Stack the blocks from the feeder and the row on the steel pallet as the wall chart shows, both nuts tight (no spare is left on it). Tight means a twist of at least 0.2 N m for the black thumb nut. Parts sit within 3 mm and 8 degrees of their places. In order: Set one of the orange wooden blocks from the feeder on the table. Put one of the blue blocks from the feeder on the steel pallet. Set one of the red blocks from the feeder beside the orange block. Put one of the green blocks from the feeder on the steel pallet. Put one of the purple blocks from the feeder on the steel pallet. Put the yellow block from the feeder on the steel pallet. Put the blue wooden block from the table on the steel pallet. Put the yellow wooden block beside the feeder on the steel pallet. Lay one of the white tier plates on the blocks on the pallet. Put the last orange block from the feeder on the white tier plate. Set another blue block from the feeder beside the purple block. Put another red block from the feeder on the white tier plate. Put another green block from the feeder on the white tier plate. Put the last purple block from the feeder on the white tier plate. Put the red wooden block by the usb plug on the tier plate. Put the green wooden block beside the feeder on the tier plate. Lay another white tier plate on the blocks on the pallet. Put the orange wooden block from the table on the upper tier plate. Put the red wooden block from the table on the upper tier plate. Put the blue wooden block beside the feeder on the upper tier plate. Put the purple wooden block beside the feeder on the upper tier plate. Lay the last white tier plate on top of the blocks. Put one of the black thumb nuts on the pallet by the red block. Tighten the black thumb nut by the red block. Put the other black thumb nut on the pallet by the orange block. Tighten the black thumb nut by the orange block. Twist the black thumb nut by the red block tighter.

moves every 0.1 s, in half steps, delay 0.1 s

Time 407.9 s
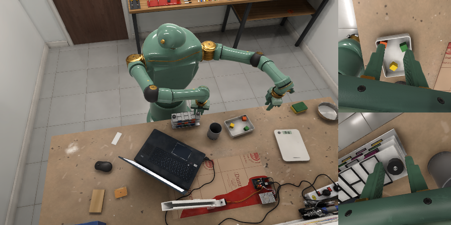C558 R547794430500600500600500499034e477724418 L649769425500600499494499400031e638736493

R498498499500400500500
R498498499500438500500
R499500502500476500500
R499500502500496500500
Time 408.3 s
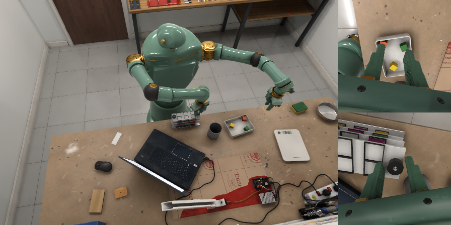C558 R547794430500600500584500554034e477721419 L649769425500600499494499400031e638736493

R499500502500500500466
hold
hold
hold
R500498500500506500500
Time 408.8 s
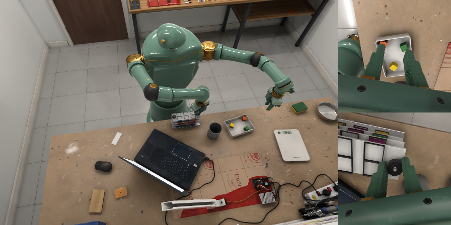C558 R547794430500600500584500554023e477722419 L649769425500600499494499400031e638736493

R499498502500538500500
R499498502500574500500
R499498502500592500500e500516496
R499498502500594500500
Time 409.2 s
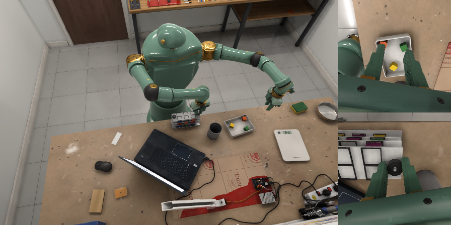C558 R547794430500600500596500529023e477722419 L649769425500600499494499400031e638736493

R497498501500594500500
R497498501500596500500
R497498501500596500500
R497498501500596500500
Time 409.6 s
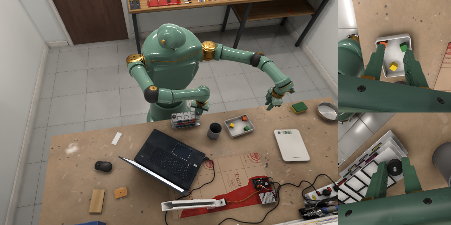C558 R547794430500600500592500462023e476725418 L649769425500600499494499400031e638736493

R497498501500594500500
R496498500500588500500
R495498502500556500500
R495498502
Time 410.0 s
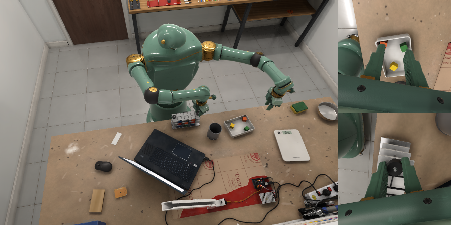C558 R548794429500600500547500412023e476727417 L649769425500600499494499400031e638736493

hold
hold
R495498502499546502500
R495498502500592500500
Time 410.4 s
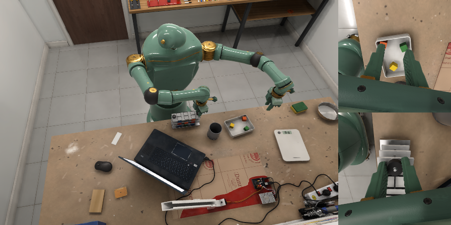C558 R548794429501600500539500408023e476728417 L649769425500600499494499400031e638736493

R493498501500612500500e496522496
R493498501500614500500
R493498501501614503500
R496498500501606503500
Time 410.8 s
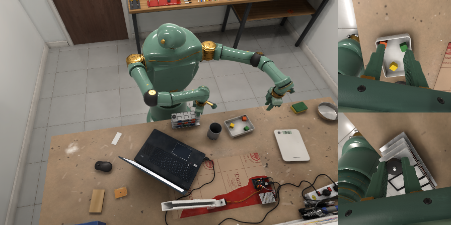C558 R547794429501600500466500406023e475732416 L649769425500600499494499400031e638735493

R496498500500568500500
R496498500500526500500
hold
hold
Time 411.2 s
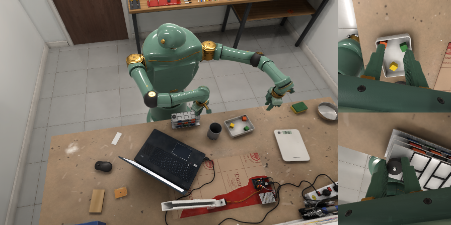C558 R547794429500600499425500434022e475734416 L649769425500600499494499400031e638735493

R497498501500542500500
R497498501500578500500
R497498501500560500500
R497498501500522500500
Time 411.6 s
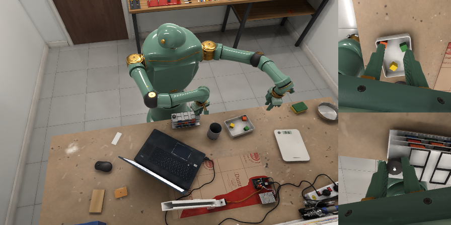C558 R546794429500600499409500458022e475735416 L649769425500600499494499400031e638735493

hold
hold
R497498501500542500500
R496498500500586500500e499526497
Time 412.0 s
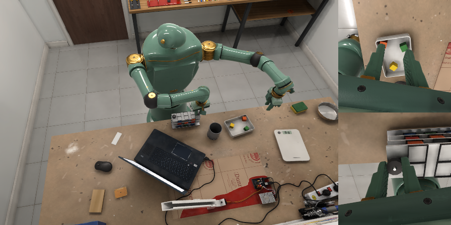C558 R546794429500600499405500468022e475736416 L649769425500600499494499400031e638735493

R496498500500606500500
R495498502500600500500
R496498503500564500500
R496498503502524501500
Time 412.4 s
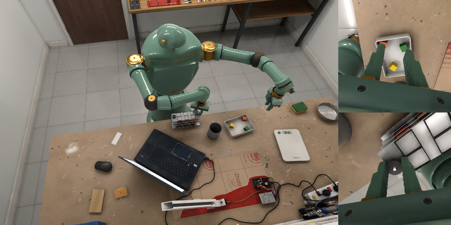C558 R546794429500600499406500534022e475741416 L649769425500600499494499400031e638736493

hold
hold
R496498503500542500500
R496498504500586500500
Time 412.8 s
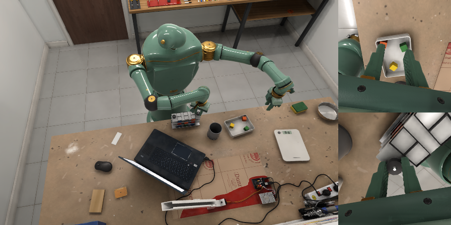C558 R546794429500600499410500544022e475742416 L649769425500600499494499400031e638736493

R496498504500606500500
R496498504500600500500
R496498503500564500500
R496498503500524500500
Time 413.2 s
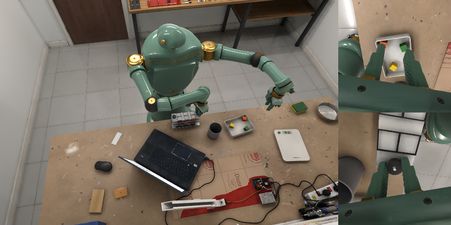C558 R546794430499600499457500590022e476746416 L649769425500600499494499400031e638736493

hold
hold
R496498503500502500515
R496498503500502500512
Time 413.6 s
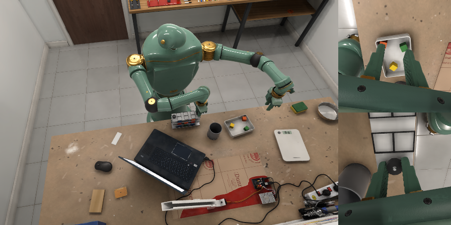C558 R546794430500600499467500594022e476747416 L649769425500600499494499400031e638736493

R497498501500492500500
R500498500500452500500
R500498500500412500500
R500498500500392500500
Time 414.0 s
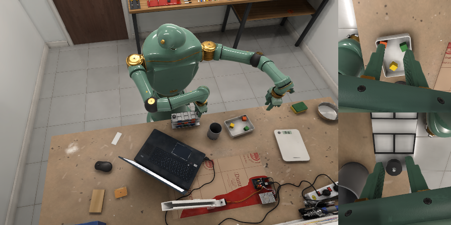C558 R546794430499600500455500589034e475746416 L649769425500600499494499400031e638736493

R500498500500388500500e498478499
R500498500500386500500
R499500502500386500500
R499500502500386500500
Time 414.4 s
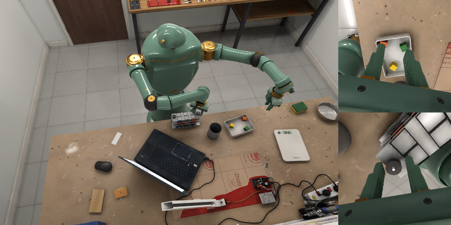C558 R546794429500600499404500529034e475740416 L649769425500600499494499400031e638736493

R501498503500388500500
R502498501500388500500
R502500501500388500500
R502500501500388500500
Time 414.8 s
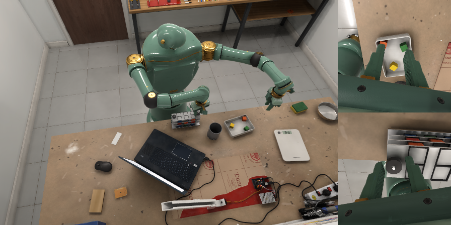C558 R546794429500600499414500448034e475735416 L649769425500600499494499400031e638736493

R499498502500388500500
R499498502500388500500e499484502
R499498502500386500500
R499498502502388501500
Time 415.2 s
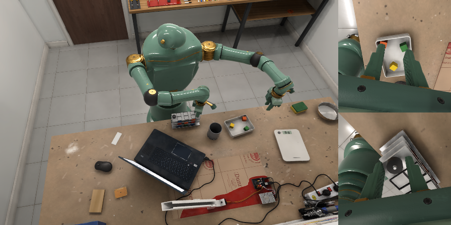C558 R547794429500600499480499402034e476730417 L649769425500600499494499400031e638736493

R499498502500388500500
R499498502500386500500
R499498502500388500500
R499498502500388500500
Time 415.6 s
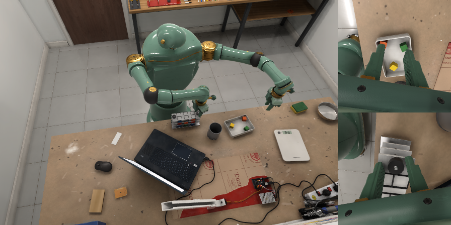C558 R547794429500600500560500420034e476726418 L649769425500600499494499400031e638736493

R499500502500388500500e499492502
R499498502500386500500
R500498500502394501500
R499500502502434501500
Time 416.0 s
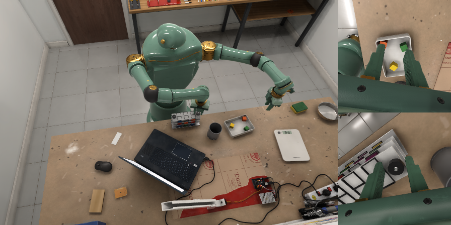C558 R547794430500600500599500490034e476724418 L649769425500600499494499400031e638735493

R500500500500476500500
hold
R499498502500500500466
R499498502
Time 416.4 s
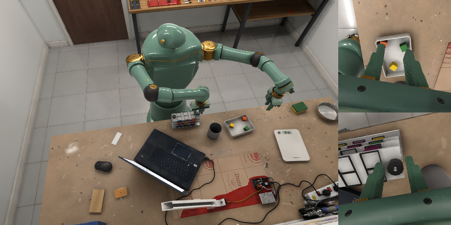C558 R547794430500600500598500519034e477723418 L649769425500600499494499400031e638735493

hold
hold
R497498501500508500500
R499498502500544500500
R499498502500584500500
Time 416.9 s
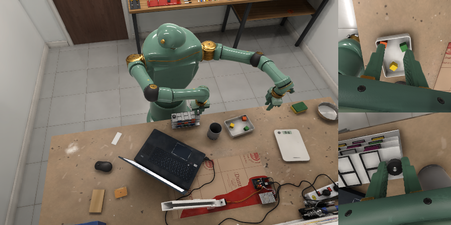C558 R547794430500600500598500518023e477723418 L649769425500600499494499400031e638735493

R500498500500604500500
R500498500500608500500
R498498499500612500500e498518495
R498498499500612500500
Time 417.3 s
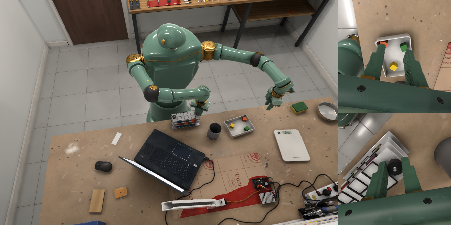C558 R547794430500600500588500453023e477724418 L649769425500600499494499400031e638735493

R497498501500610500500
R497498501500602500500
R497498501500566500500
hold
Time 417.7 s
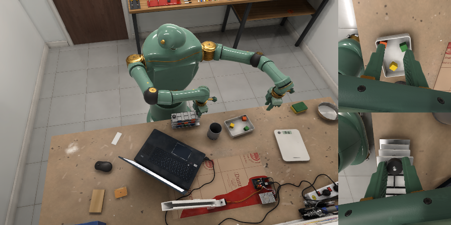C558 R547794429500600500530500405024e476728417 L649769425500600499494499400031e638736493

hold
hold
R499500502500544500500
R499498502500588500500
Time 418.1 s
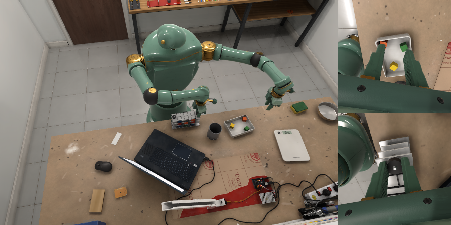C558 R547794429501600500520500402022e476728417 L649769425500600499494499400031e638736493

R499498502500608500500e499522497
R499498502500604500500
R499498502500568500500
hold
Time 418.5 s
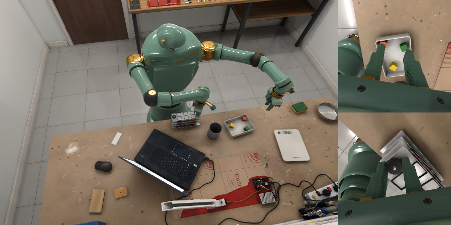C558 R547794429500600499455499411025e476732416 L649769425500600499494499400031e638735493

R499500502
hold
R499500502500510500500
R499498502500546500500
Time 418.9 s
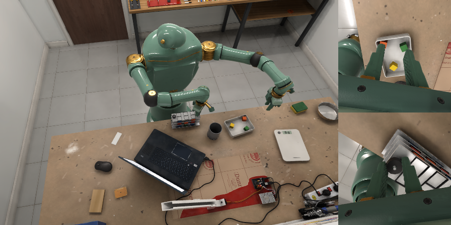C558 R546794429500600499445499416024e476732416 L649769425500600499494499400031e638736493

R499498502500576500500
R499498502500558500500
R499498502500524500500
hold
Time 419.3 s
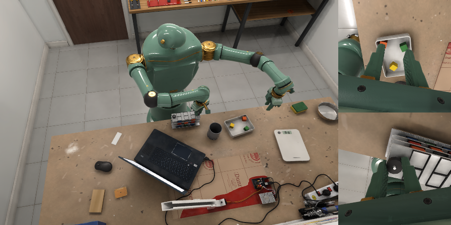C558 R546794429500600499419499441023e476734416 L649769425500600499494499400031e638736493

hold
R500498500500504500518
hold
hold
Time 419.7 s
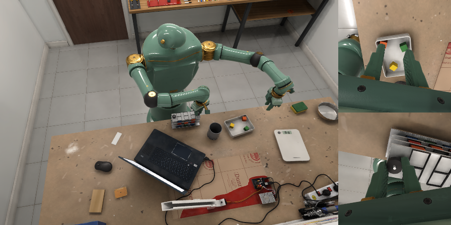C558 R546794429500600499418499443025e476734416 L649769425500600499494499400031e638736493

R499500502
R499496502
R497478501500498500500
R496462500500492500500
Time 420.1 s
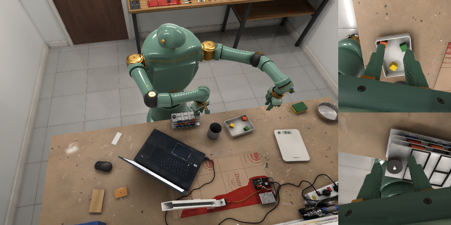C558 R546794429500600499417499444040e476734416 L649769425500600499494499400031e638736493

R491462500500472500500
R485472499500450500500
R477480497500438500500
R472484497500434500500
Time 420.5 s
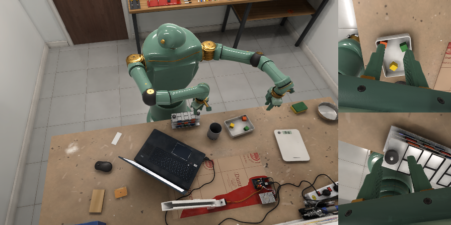C558 R545787429500600499430499429040e474728416 L649769425500600499494499400031e638736493

R470488498500434500500
R466490497502432501500
R466494497502432501500
R466496497500434500500e468494493
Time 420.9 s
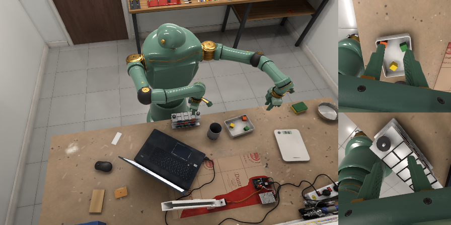C558 R538784428500600500472500404040e467724415 L649769425500600499494499400031e638736493

R466496497500434500500
R466498497500432500500
R466500497500432500500
R466500497499432502500
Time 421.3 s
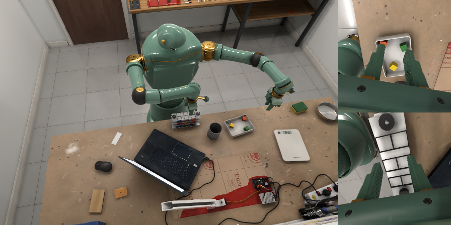C558 R532784427501600500521500402040e460722414 L649769425500600499494499400031e638736493

R468502497499434502500
R468502497502432501500
R466502497502432501500
R465500494500432500500
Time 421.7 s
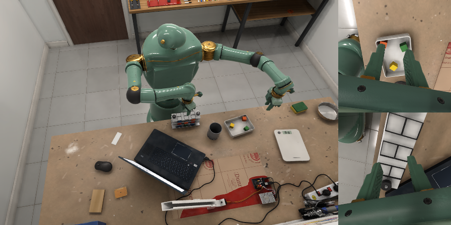C558 R525784426500600500566500424040e454720413 L649769425500600499494499400031e638736493

R466502497500434500500
R468502497500434500500
R469504496499432502500
R469504496499432502500
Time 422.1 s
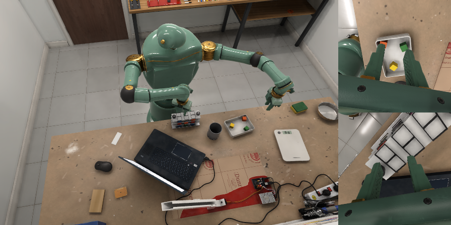C558 R518785425501600500594499465040e446718413 L649769425500600499494499400031e638736493

R466504497500434500500
R468502497500438500500
R472502497500442500500
R477502497499452502500
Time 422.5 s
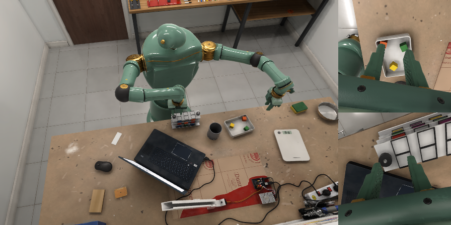C558 R511786424501600500599499513040e440716414 L649769425500600499494499400031e638736493

R483502498499466502500
R489500499500478500500
hold
R497500501
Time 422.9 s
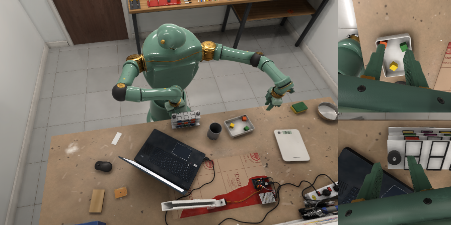C558 R507786424500600500592500539040e436715415 L649769425500600499494499400031e638736493

hold
hold
R500516500
R502532501
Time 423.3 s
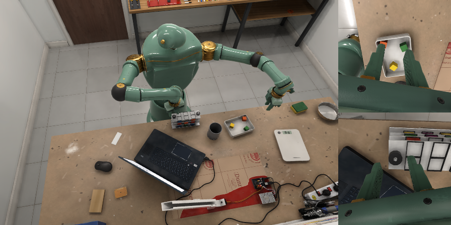C558 R507787424500600500592500540040e436716415 L649769425500600499494499400031e638736493

R502536501
R502530501
R501516503500498500500
hold
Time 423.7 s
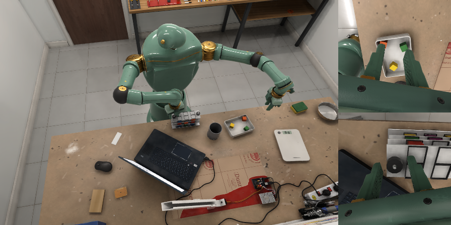C558 R507794424500600500592500540040e438719413 L649769425500600499494499400031e638736493

R500498500500500500500
R500498500500500500460
hold
R499500502
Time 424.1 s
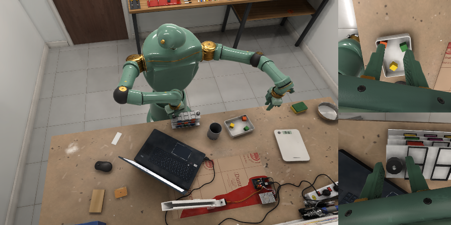C558 R507794424500600500591500541023e438720413 L649769425500600499494499400031e638736493

hold
R499500502500508500500
R499500502500546500500
R500498500500588500500
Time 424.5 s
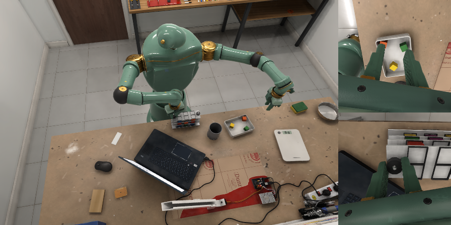C558 R507794424500600500594500535023e438720413 L649769425500600499494499400031e638736493

R500498500500608500500
R500498500500614500500
R500498500500614500500
R500498500500616500500
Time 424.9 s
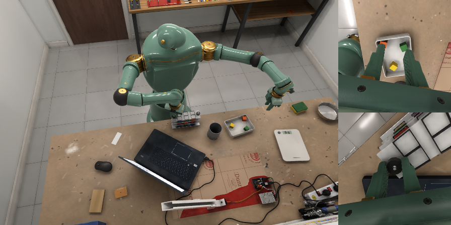C558 R507794424500600500592500461022e437723413 L649769425500600499494499400031e638736493

R500498500498616499500
R500498500498616499500
R500498500500614500500
R500498500501616498500
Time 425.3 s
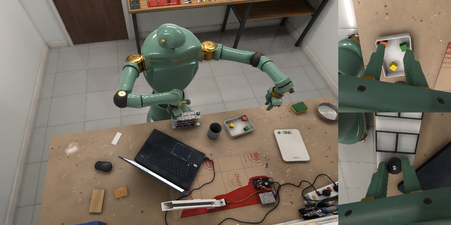C558 R507794423500600500534500406022e437727412 L649769425500600499494499400031e638736493

R500498500498616499500
R500498500500616500500e499532497
R501498498500616500500
R501498498500608500500
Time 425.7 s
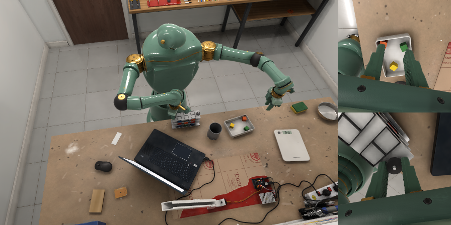C558 R507794423500600500454500411023e436733411 L649769425500600499494499400031e638736493

R501498498498570499500
R498500499498528499500
hold
hold
